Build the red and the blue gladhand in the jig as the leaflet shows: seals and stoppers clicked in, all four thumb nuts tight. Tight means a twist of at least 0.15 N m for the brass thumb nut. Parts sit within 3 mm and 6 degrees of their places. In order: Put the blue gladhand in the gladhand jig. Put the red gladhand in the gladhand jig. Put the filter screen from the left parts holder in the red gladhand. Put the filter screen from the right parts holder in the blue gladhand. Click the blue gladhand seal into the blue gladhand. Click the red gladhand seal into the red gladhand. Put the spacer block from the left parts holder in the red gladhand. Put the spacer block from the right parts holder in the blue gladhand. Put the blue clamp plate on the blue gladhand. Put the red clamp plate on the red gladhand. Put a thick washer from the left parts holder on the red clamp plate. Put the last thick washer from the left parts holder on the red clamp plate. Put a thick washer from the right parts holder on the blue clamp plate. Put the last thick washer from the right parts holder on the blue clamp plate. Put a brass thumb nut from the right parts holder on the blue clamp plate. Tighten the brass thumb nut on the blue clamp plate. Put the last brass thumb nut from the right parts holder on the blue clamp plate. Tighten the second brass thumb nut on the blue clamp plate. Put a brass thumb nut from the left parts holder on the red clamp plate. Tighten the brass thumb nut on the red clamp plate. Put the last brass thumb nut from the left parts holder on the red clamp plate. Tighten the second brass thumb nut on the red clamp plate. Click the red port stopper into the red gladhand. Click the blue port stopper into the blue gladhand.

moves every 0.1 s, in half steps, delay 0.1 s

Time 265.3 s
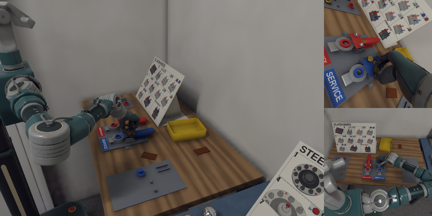C526 R460642475499600499564501577011t515534624i524560625m506559624r490543556l478541551e424583378

R498500505501598497500
R498502505499604498500
R498500505499610498500
R498500505499614498500e587472621
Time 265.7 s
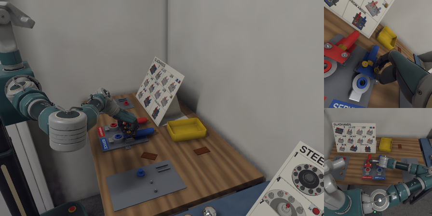C526 R459642475499600501599501512011t515534624i524560625m506559624r490543556l478541551e440578393

R500500504499616498500e575470624
R500500504497616499500
R498500505497616499500e544486601
R497498503497616499500e530476590
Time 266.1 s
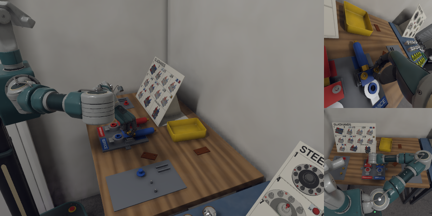C526 R459642476499600501584501446011t515534624i524560625m506559624r490543556l478541551e450574411

R499498503497590499500e517468565
R499498503497548499500
R498498501
hold
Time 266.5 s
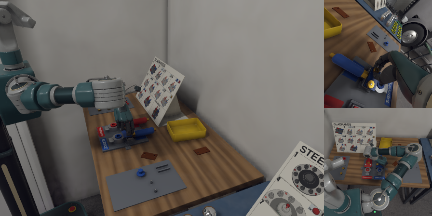C526 R459642476500600500538500408011t515534624i524560625m506559624r490543556l478541551e454569424

Rt505515495i498491497m499494497
R498498501500498500500t503511497i498494498m500496498
R498498501500494500500t501503499i499498499m500499499
R498498501500482500500t500499500i500501500m501501500
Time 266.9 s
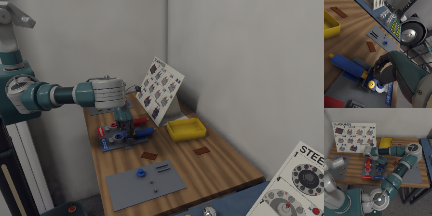C526 R459642476500600500538500407011t516534624i524561625m506559624r490543556l478541551e454569424

R498500501500444500500t500499500m500502500
R500500500500408500500t500499500i500502500m500502500e480490447
R499500498500386500500t500498500i500502500m500503500
R497500499500382500500t500498500i500502500m500503500
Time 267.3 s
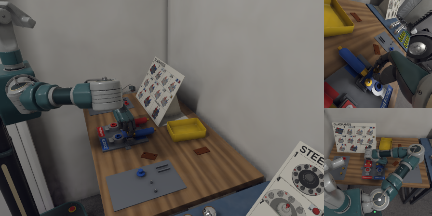C526 R459642476499600500567500426016t515531624i524562625m506561624r490543556l478541551e452569419

R496500500500382500500t499498499
R496500500500384500500i500501500m500501500
R496498500500388500500t500499500r500499502l500499502
R496500500500392500500m500501501r500498506l501498505
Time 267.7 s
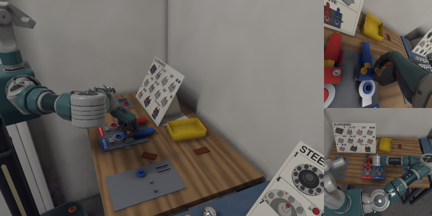C526 R460642476499600500600501497021t515529624i524564625m506564624r490543556l478541551e442573397

R497498499502398499500r500499504
R500500500503406501500i499501500r501497504
R500498500501412502500r500498504l500500502
R498500501501414502500
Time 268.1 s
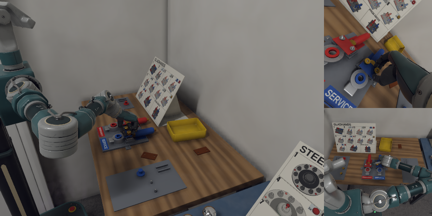C526 R459642476500600499578501563022t515528624i524565625m506565625r490541561l479539556e427582380

R498498501501416502500r500500502l500500502
R499498498503416501500r500501502
R500496500503414501500l501500502
R498498501501412502500
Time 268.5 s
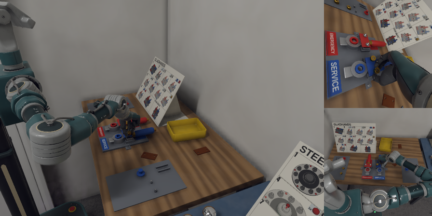C526 R460642475500600499523501597023t515528624i523566625m506565625r490540565l478539558e425583379

R498498501500406500500
R498498501500396500500l500500501
R498498501501388502500
R498498501499382503500e570470580
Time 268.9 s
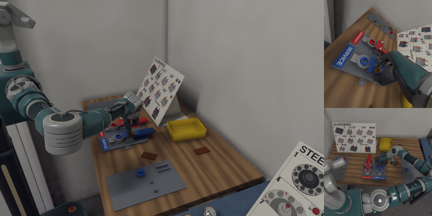C526 R460642475500600499467501594023t515528624i523566625m506565625r490540566l479539559e432580385

R498498501498382501500
R496498502498382501500
R495500503498382501500e553484592
R496500502498380501500
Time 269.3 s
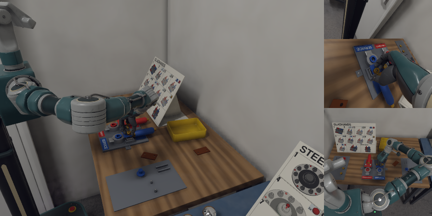C526 R460642476500600500409500542022t515528624i523566625m506565625r490540566l479539560e445575401

R496500502497380499500e538482586
R496500502497382499500e530480579
R496500502497382499500
R496500502497382499500e514482555
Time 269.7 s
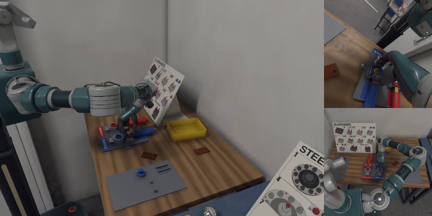C526 R460642476500600501407500462022t515528624i523566625m506565625r490540566l479539560e453571418

R496500502497408499500
R498498501497452499500
hold
hold
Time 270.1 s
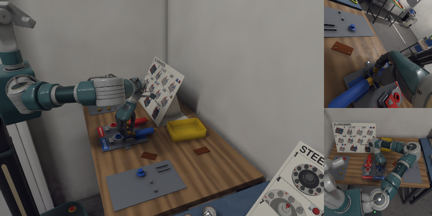C526 R459642476499600500446499416022t515528624i523566625m506565625r490540566l479539560e455569426

hold
R496498502499502498500t500503500i500497500m500497500
R496498500499504498500t500504500i500496500m500496500
R496498500500506500500t500504500i500496500m500495500
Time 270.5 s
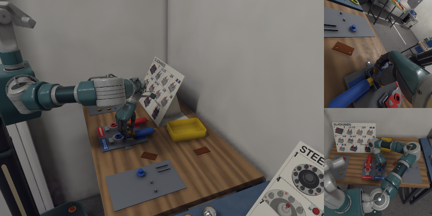C526 R459642476500600500446499416021t515529624i523565625m506565625r490540566l479539560e455569426

R497500499502506499500t499500500i500501500m501500500
R498500501502512499500t500508498i500497499m500498499r500500499l500500499
R497500499500522500500t501516495i499493498m500494497r500500497l501500497
R497498499500556500500t502514495i499494498m499494497e496506482
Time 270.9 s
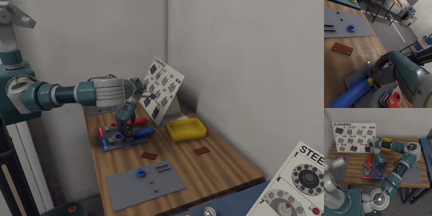C526 R459642476500600500442500419016t515531624i524563625m506561625r490540566l478539560e455569426

R498498496500590500500t502514495i499494498r500500497l501501497
R498498496501612497500t503517494i499492497m500493497r500500497l501500498e485510448
R498498496502618499500t503520493i498490497m500492497l500500498
R498498496502618499500t504523491i498489496m500490496r500500497l500500498
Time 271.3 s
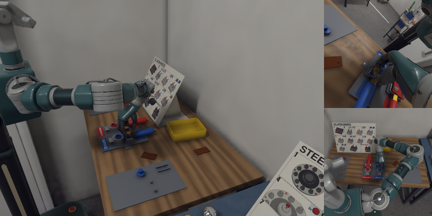C526 R460642476500600500409500459013t514533623i524561625m506560624r490540562l479540556e453571419

R498498496502618499500t505526489i498488495m499489495l500500498e460514413
R498498496500616500500t506528487i498486494m499488494r500501497l500501498
R497498497500616500500t507528488l500501498
R495498498502618499500t508528487i497484494m500487494r500501498l500501498
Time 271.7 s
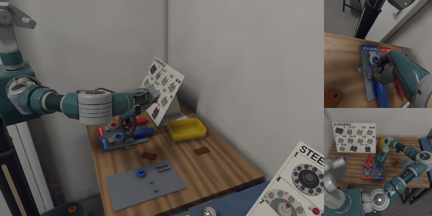C526 R460642476500600499407500538010t512535623i524561624m505559624r490540559l479540553e446574403

R493498499501618497500t508528488i497483494m501488495r500501498e430524411
R493498499501614497500
R493498499501608497500t507525489i497484494m500490495r499501499l500501499
R492498502502598499500t507523491i496487496m499491496r499502499
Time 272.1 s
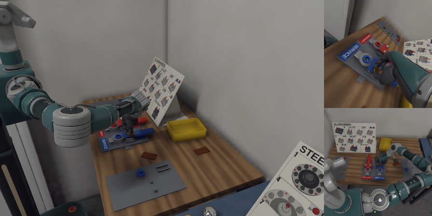C526 R460642475500600499462501593009t513535623i525561625m506558624r490541557l478541551e433578386

R492500502502590499500t507519493i496488496m499492497
R493500503501586497500t507518494m500494497
R493500503499584498500t505516494i498489496
R494502505499582498500t504515495i498488496m500496498
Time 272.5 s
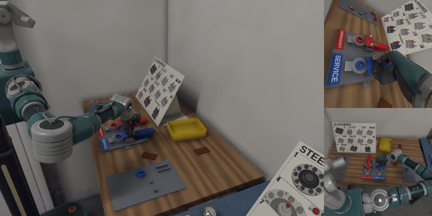C526 R460642475500600499526501597010t515535623i524562625m505557624r490543556l478542551e424582378

R494502505501584497500
R494500505501586497500t504517494
R495500504501588497500t505519493i498487496m500495498
R496502506499596498500t505520493
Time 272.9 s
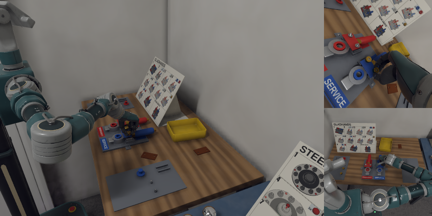C526 R460642475500600500574501567011t514534624i524562625m505557624r490543556l478542551e425582379

R496502506499606498500t506521492i497487495
R497502508499614498500i497487495
R499500507501616497500t506519493e587476616
R499500507499618498500e576476621
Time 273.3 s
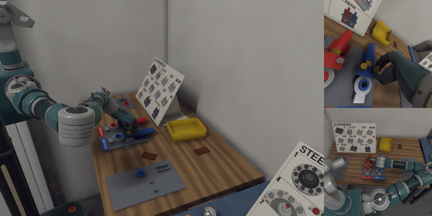C526 R459642475499600500600501503010t514534623i523561625m505557624r490543556l478542551e440579394

R498500505499618498500e559482614
R498500505497616499500e544476601
R500500504499616498500e529462588
R500498504499590498500e516460563
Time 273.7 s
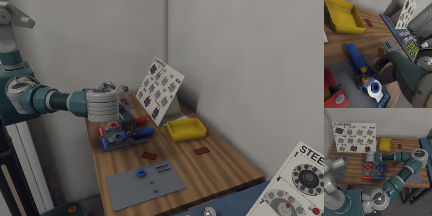C526 R459643476500600500571501430010t514534623i523561625m505557624r490543556l478542551e452574416

R502498504499546498500
R501498502
R501498502500502500500
hold
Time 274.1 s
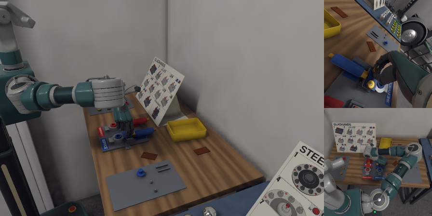C526 R459642476500600500538500408010t514534623i523561625m505557624r490543556l478542551e454569424

hold
R498500501t506518494m501496498
hold
hold
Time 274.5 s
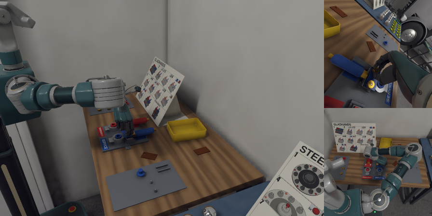C526 R459642476500600500537500407010t514534623i523562625m505557624r490543556l478542551e454569424

R498498501500500500500
Rt504515495i498489496m500497498
R501498502500496500500t501506499i499496499m500499500
R503498501499486498500t500499500i500501500m500501500
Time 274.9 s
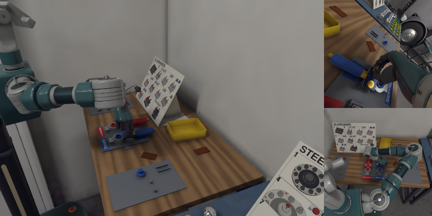C526 R459642476499600500537500407011t515534624i524562625m506557624r490543556l478542551e454569424

R503500501499452498500t500499500i500501500
R503500501500412500500t500499500i500502500m500502500
R500500500500388500500t501499500i500502500m500503500e471496423
R500500500500380500500t501498499i500503500m500504500
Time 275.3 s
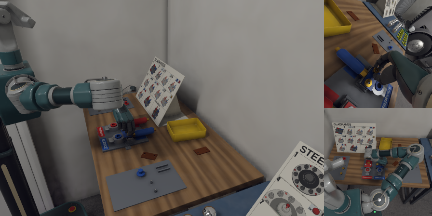C526 R459643476499600500563500422015t514531624i524563625m506558624r490543556l478542551e453569419

R497500503500380500500i500501500m500504500
R496498500500382500500i500499500m500502500
R496498500500386500500t500499500i500499500r500499501l500500501
R495498498499388498500t500499501m500502501r500498504l500499503
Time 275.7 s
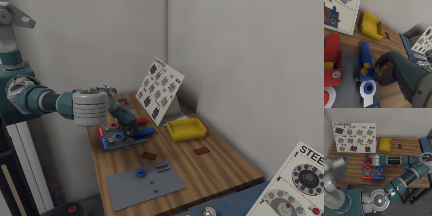C526 R460643476499600500600501493020t515529623i524565625m506563624r490543556l478542551e443572398

R496498502502396499500i500501500l501498504
R498498501502404499500l500500503
R498498501503410501500r500500502l500500502
R497498499503412501500m501501500r500500502l500500502
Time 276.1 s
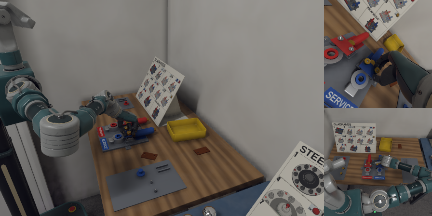C526 R459643476499600499580501560022t514528624i524565625m506564625r490541560l478540554e427581381

R497498499503414501500
R500498500500416500500r500500502l501500502
R501496502500416500500r500500502
R499496503501412502500r500500502
